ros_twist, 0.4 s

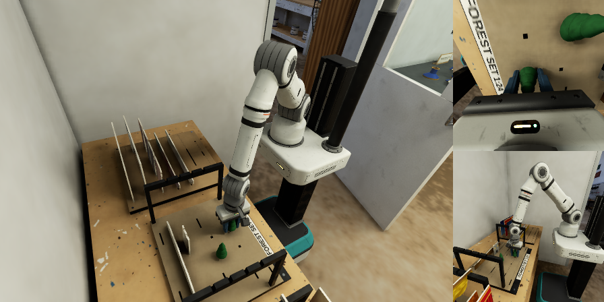R 462 215 26, 0 0 -100, 100 -4 0, 37. Base. Camera 776 647 816, -41 -66 -63, -87 49 6

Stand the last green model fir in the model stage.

twist: {linear: {x: -0.003, y: 0.001, z: -0.012}, angular: {x: 0.00, y: 0.00, z: 0.00}}
gripper: {position: 0.000}
cmd_vel: {linear: {x: 0.000, y: 0.000}, angular: {z: 0.000}}
